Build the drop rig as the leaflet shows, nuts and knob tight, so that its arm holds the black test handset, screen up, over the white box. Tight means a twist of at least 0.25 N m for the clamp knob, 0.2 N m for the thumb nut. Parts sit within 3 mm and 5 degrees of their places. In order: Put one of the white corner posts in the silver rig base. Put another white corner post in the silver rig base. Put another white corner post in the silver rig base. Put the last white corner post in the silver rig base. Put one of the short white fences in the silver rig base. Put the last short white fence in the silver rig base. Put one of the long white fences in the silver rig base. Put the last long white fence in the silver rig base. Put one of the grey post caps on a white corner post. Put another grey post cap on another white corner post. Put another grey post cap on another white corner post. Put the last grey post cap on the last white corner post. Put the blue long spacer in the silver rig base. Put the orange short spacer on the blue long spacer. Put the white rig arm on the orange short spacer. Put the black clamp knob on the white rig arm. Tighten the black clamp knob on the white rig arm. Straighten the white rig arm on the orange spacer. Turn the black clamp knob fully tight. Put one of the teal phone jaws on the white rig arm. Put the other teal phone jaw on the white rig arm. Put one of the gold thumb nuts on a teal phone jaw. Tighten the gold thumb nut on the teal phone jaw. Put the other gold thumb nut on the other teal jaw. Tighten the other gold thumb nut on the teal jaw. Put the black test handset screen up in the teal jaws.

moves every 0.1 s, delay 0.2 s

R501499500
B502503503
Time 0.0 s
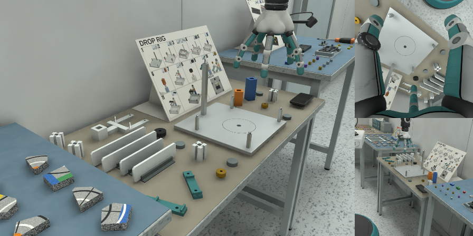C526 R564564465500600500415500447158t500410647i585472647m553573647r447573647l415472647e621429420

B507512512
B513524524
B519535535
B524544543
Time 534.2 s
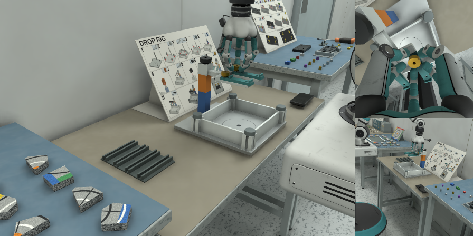C526 R547571491500600500595500468035t500474646i525492647m515521647r485520647l476493647e581458410

R501499500500448500500
R501499500500448500500
R501499499500448500500
R502500499500448500500
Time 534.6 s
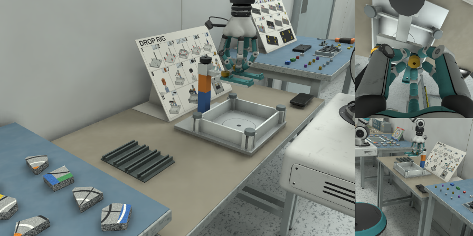C526 R547571491500600500594500535035t500474646i525492647m515521647r485520647l476493647e581458410

R501499499500448500500
R501499500500448500500
R501499500500448500500
R501500499500448500500
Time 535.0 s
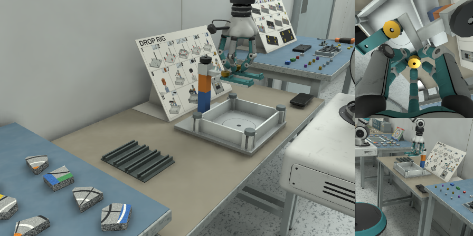C526 R547571491500600500541500591035t500474646i525492647m515521647r485521647l476493647e581458410

R501499499500448500500
R501499500501448500500
R501499500501448500500
R501499499500448500500
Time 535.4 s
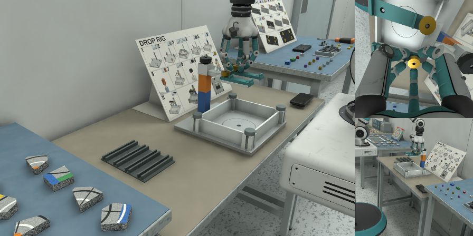C526 R547571491500600500465500594035t500474646i525492647m515521647r485521647l476493647e581458410

R500498499500448500500
R500498500500448500500
R501499500500448500500
R501500499500448500500
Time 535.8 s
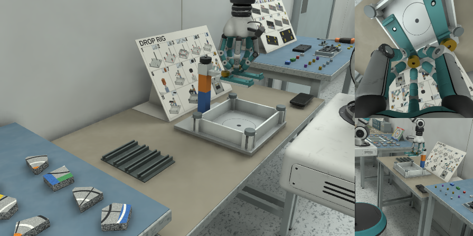C526 R547571491500600500409500542035t500474646i525492647m515521647r485521647l476493647e581457410

R501500499500448500500
R501500500501448500500
R501499500501448500500
R501499499500448500500
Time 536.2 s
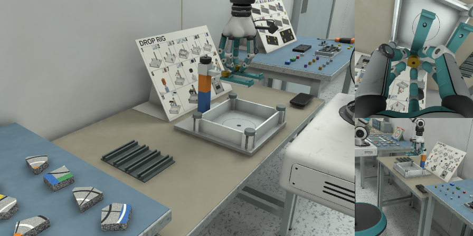C526 R547571491500600500406500465035t500474646i525492647m515521647r485521647l476493647e581458410

R501499498500448500500
R501499499500449500500
R501499500501456500500
R501499500501466500500
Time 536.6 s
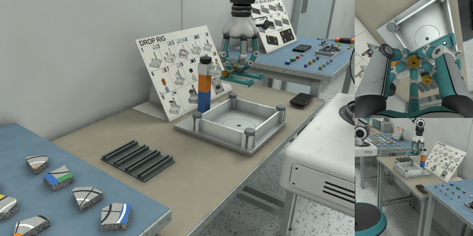C526 R547571491500600500467500406035t500474646i525492647m515521647r485521647l476493647e581458410

R501499499500479500500
hold
hold
R501499500500500500500i499500500r501499500l501500500
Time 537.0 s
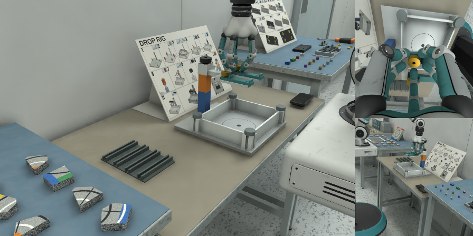C526 R547571491500600500509500400035t500474646i525492647m515521647r485521647l476493647e581458410

Rt500504500i495501500m498497500r503497500l504501500
Rt500505500m497496500r503496500l505501500
Rt500505500i495502500m497496500r503496500l505501500
Rt500505500i494502500m497496500r503495500l505501500
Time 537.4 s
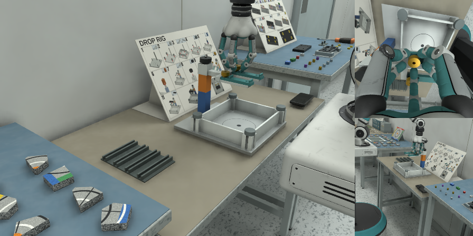C526 R547571491500600500510500401030t500477647i522493647m514519647r487518647l478493647e581458410

Rt500505500i495502500m500500499r503495500l505502500
Rt500505500i494502500r503495500l501500500
Rt500502499i496501498m497496498r502497498l504501498
Rt500504497i491502494m495493497r505493494l508502495
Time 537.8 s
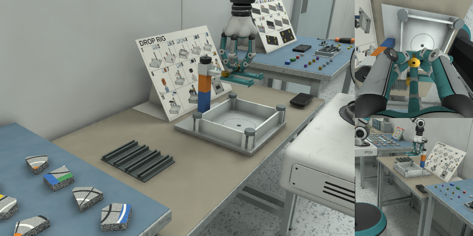C526 R547571491500600500510500401023t500482647i518495648m513517646r489515648l481494648e581458410

Rt500506495i487503492m493490495r507490492l512504493
Rt500505497i490502494m495494497r506492495l509503495
R500499499
R499499498
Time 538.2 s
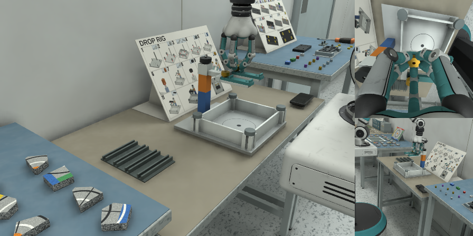C526 R547571491500600500510500401020t500482646i517495647m511515645r489514646l482494646e581458410

R499499498500508500500
R500500499500520500500t500506497i489503494
R500500499500533500500t500507497i487504494m493494496r506491495l510503495
R500499499500545500500t500508496i486504493m492493495r506490494l512503494
R500499499500551500500
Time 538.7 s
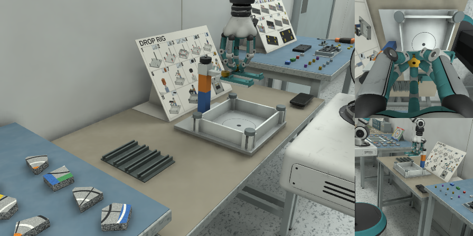C526 R547571491500600500482500402020t500482646i518494647m512514645r490514646l482494646e581458410

R500499498500552500500
R500499498500552500500
R500499499500552501500
R500500499500552501500
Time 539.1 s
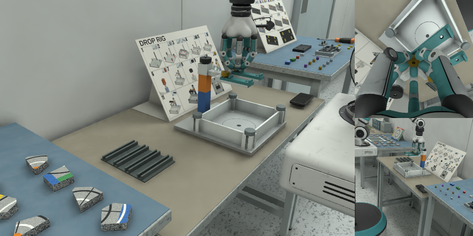C526 R547571491500600500425500434019t500482646i517494647m511514645r490514646l482494646e581458410

R500500499500552500500
R500500500500552500500
R500500500500552500500
R500500499500553500500
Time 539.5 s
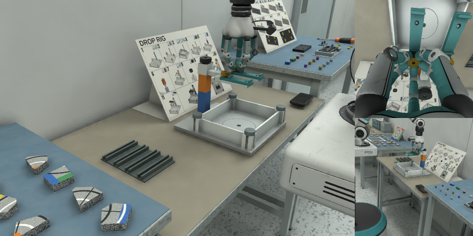C526 R547571491500600500400500506019t500482646i517494647m511514645r490514646l482494646e581458410

R500500499500553500500
R500500499500552500500
R500499500500552501500
R500499500500552501500
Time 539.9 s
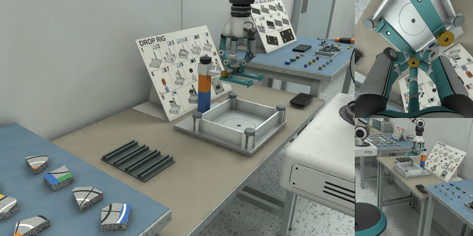C526 R547571491500600500434500575019t500482646i517494647m511514645r490514646l482494646e581458410

R500499500500552500500
R500499500500552500500i487503493l512502494
R500499500500552500500
R500500500500552501500
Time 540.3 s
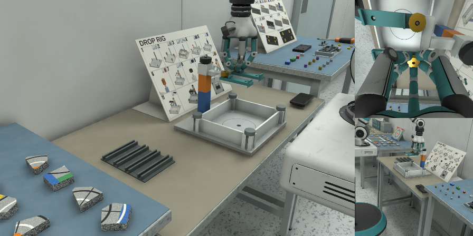C526 R547571491500600500516500599019t500482646i517494647m511514645r489514646l482494647e581458410

R500500500501552501500
R500499499501552500500
R500499499500552500500
R500499499500552501500
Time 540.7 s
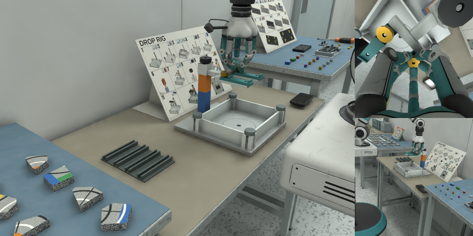C526 R547571491500600500581500559020t500482646i517494647m510514645r489514646l482494646e581457410

R500499499500552501500
R500499499500553500500
R500499499500553500500
R500499499500552500500
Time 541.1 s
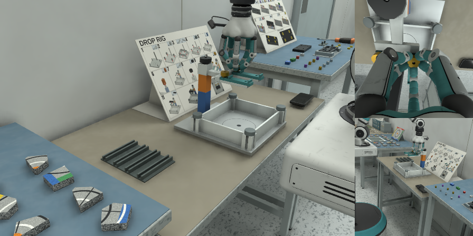C526 R547571491500600500600500494020t500482646i517494647m511514645r489514646l482494646e581457410

R500499500500547500500
R500498500500538500500
R500498500501525500500
R500498500501511500500
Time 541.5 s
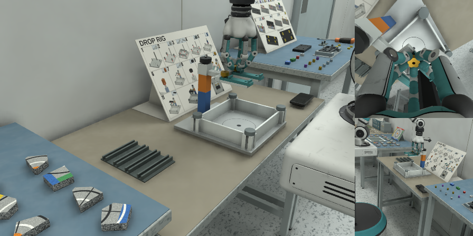C526 R547571491500600500571500429020t500482646i517494647m511514645r489514646l482494646e581458410

R500498500500503501500i487501493m492493495
hold
hold
Rt500504498i493501497m496496498r504494497l507502497
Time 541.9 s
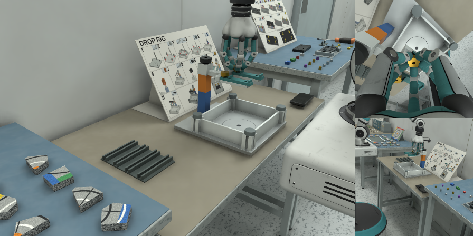C526 R547571491500600500558500418020t500482646i517494647m511514645r489514646l482494646e581458410

Rt500501500i499500500m499500500r500499500l501500500
Rt500499500i501500500m500501500r500501500l499500500
Rr500501500
Rt500499499i500500499m500500499r499500499l499499499
Rt500499499i501499499m500501499r499500499
Rt500495500i504498499m502503499r497503499l496498500
Ri506497499m503505500r496506499l495499500
Rt500496501i505498500m503505501r497505500
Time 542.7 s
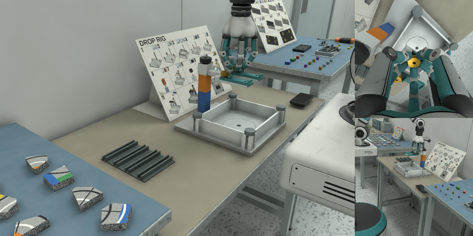C526 R546571491500600500558500419024t500480646i519494647m512516646r488516647l481493646e581458410

Rm502503501r498503500
Rt500499501i501500501m500500501
Rt500499500
R501500499500495500500
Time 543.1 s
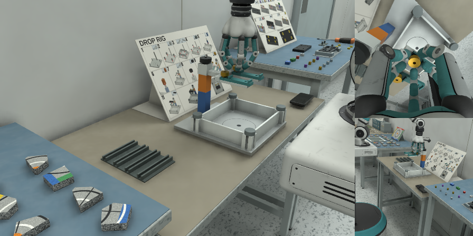C526 R546571491499600500558500419035t500476646i524492646m515521646r485521646l476492646e581458410

R501500499500484500500r500500501
R501499499500471500500
R500499499501459500500
R500499500501451500500
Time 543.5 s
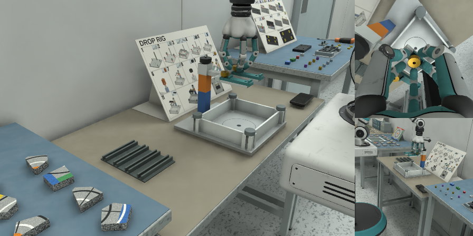C526 R546571491500600500571500430035t500475646i525492647m515520647r484521647l476492646e581458410

R501499499500448500500
R501499499500448500500
R501500499500448500500
R501499499500448500500
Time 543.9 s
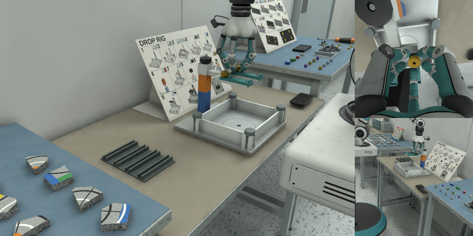C526 R546571491500600500600500495035t500475646i525492647m515520647r485521647l476492646e581457410

R501499500500448500500
R501499500500448500500
R501500499500448500500
R501499499500448500500
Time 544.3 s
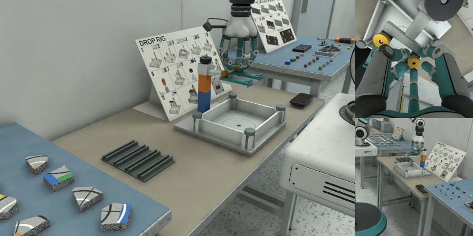C526 R546571491500600500574500567035t500475646i525492647m515520647r485521647l476492646e581457410

R500499499500448500500
R500499500500448500500
R501500500500448500500
R501500500500448500500
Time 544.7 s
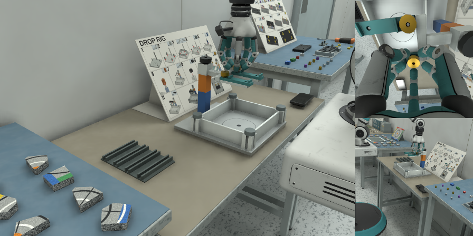C526 R546571491500600500496500600035t500475646i525492647m515520647r485521647l476492646e581458410

R501499500500448500500
R501498499500448500500
R501499499500448500500
R500499499501448500500
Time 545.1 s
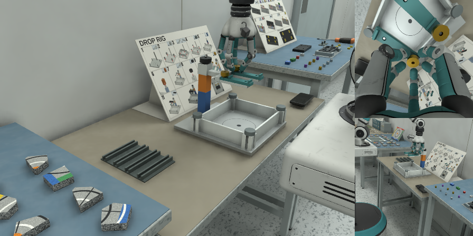C526 R546571491500600500426500568035t500475646i525492647m515520647r485521647l476492646e581458410

R500499500501448500500
R501499499500448500500
R502499499500448500500
R501499500500448500500
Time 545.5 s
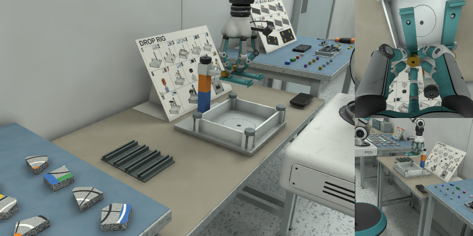C526 R546571491500600501400500506035t500475646i525492647m515520647r485521647l476492646e581457409

R501499500500448500500
R501499499500448500500
R501499499501448500500
R501499499501448500500
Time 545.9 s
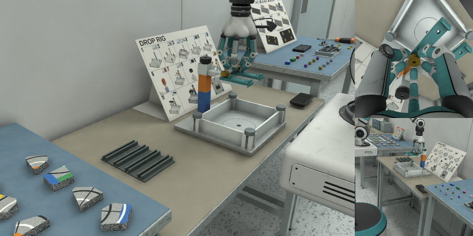C526 R546571491500600500425500434035t500475646i525492647m515520647r485521647l476492646e581458410

R501499499500451500500
R501499499500460500500
R501499500500471500500
R501499499500484500500
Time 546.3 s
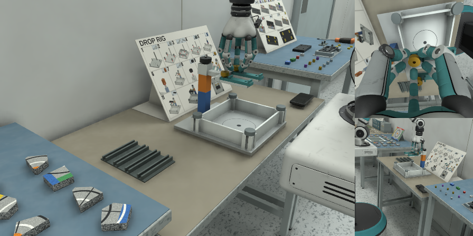C526 R546571491500600500490500401035t500475646i525492647m515520647r485521647l476492646e581457410

hold
hold
Ri499500500r501499500
Rt500503500i496502500m498497500r503496500l503501500
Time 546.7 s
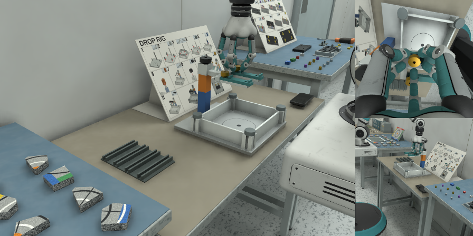C526 R546571491500600500510500401035t500475646i525492647m515520647r485521647l476492646e581457410

Rt500504500i495502500m497496500r504495500l504501500
Rt500504501i495502500m497496500r504495500
Rt500504500i494502499m500500499r504495499l504502500
Rt500505500i494502499m500500499r504495499l504502500
Rt500506499i499500499r504495499l504502500
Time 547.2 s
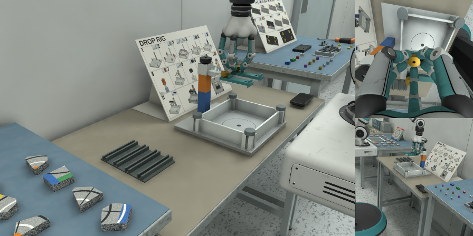C526 R547571491500600500510500401026t500479647i520494647m513518647r489516647l480493646e581457409

R501500500t500500499r500499499l504501500
Rt500499499l505501500
R501501500500507500500t500503499i497501499r502496498l501500499
R501500500500518500500t500507498i493502497m497496498r506492496l505501497
R501500500500532500500t500508497i490503495m495493496r507490495l508502495
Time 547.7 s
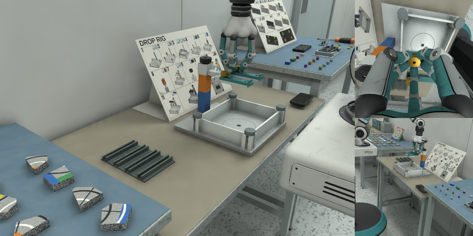C526 R546571491500600500510500400025t500480647i520494647m513518646r489516647l483495647e581457410

R501500499500544500500i490504495l509502495
R502499499500550500500t500507497i490504495r507490494
R501499499500552500500t500508496i489505494m496495497r507489493l510502495
R501499499500552500500t500509495i487505493m495493496r508487492l511502494
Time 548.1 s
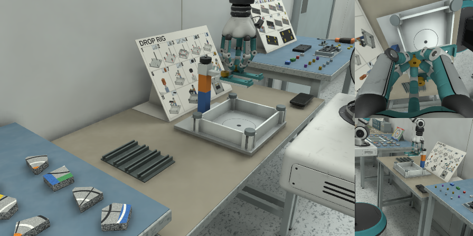C526 R546571491500600500466500406020t500483646i519493646m512516645r490514647l484496646e581458410

R501499499500552500500i488506494
R500499499500552500500
R500499499500552500500
R500499499500552501500
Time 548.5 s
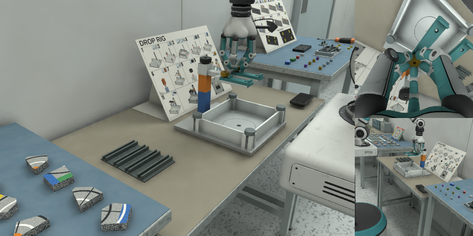C526 R547571491500600500410500457020t500483646i518493646m511516645r490514647l484496646e581458410

R499499499500552501500
R499499499500552500500
R499499499500552500500
R498499500500552501500t500509496i488507493m495494496l511501495
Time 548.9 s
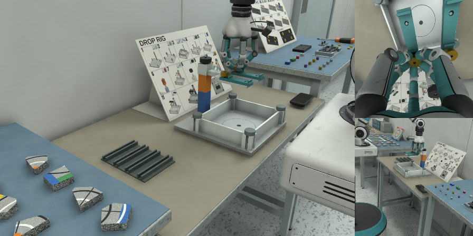C526 R547571491500600500406500533020t500483646i518493646m511515645r490513647l484495646e581458410

R498499500500552501500
R498499499500553500500
R498499500501553500500
R498499500501552501500
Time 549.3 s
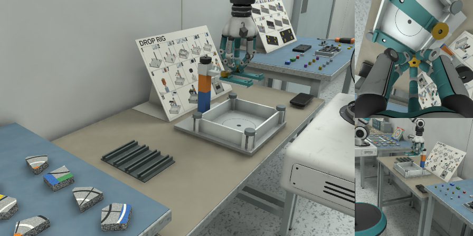C526 R547571491500600500456500590019t500483646i518493646m511515645r489513647l484495646e581458410

R498499500500552501500m497494497r511489492
R498499501500552501500
R499499501501552500500
R499499501501552500500
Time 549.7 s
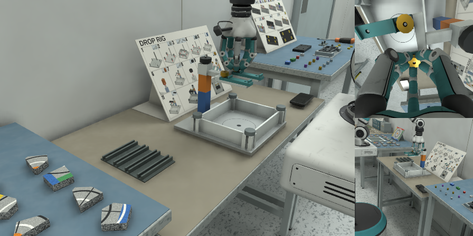C526 R547571490500600500542500591020t500483646i518494646m510516645r489513647l484495646e581458410

R499499500500552501500
R499499501500552501500
R500499501501552500500
R500498501501552500500
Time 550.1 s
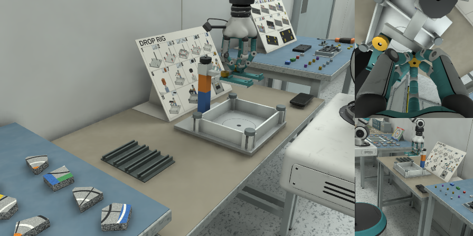C526 R546571490500600500590500544020t500483646i518494646m511516645r490514647l484496646e581458410

R500498500501552501500
R501498500500552501500
R501498500500549500500t499509495i488505494m495493496r509487492l510500495
R501499500500539500500
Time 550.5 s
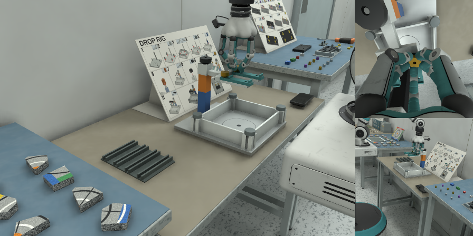C526 R546571491500600500595500468020t500483646i518494646m511516645r490514647l484496646e581457410

R501499500500526500500
R501499500500513500500t499507496i489505494m496495497r509488492l508499496
Rt499506497i491505495m497496498r508490494l506499497
Rt499506497
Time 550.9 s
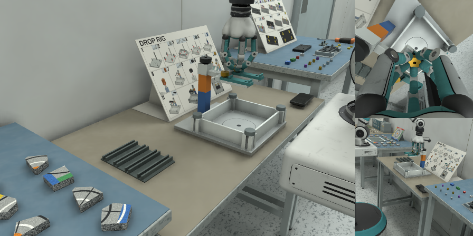C526 R546571491500600500561500421020t500483646i518494646m511516645r489514647l484495646e581458410

Rt499507497
Rt500504498i495503497m498498499r505494496l504500498
Rt500501500i499500500m500499500r501499500l501500500
Rt500499500i501500500m501500500r500501500l499500500
Rm501501500
Rt500499499i501500499r500500499
Rt500499499r500501499l499499499
Rt500496500i504499500m502503500r498503500l496498500
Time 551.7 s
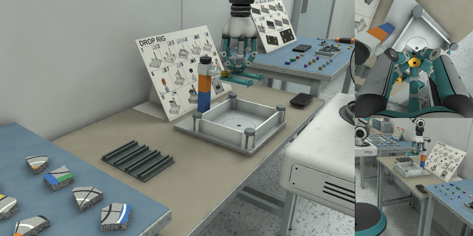C526 R546571491500600500558500419024t500481646i520493646m512518646r488516648l482495647e581458410

Rt500494500i505498500m504505500r495507499l494497500
Rm505506500r497505499
R501499499i502499500m504504501
Rr500501500
Rm500500501
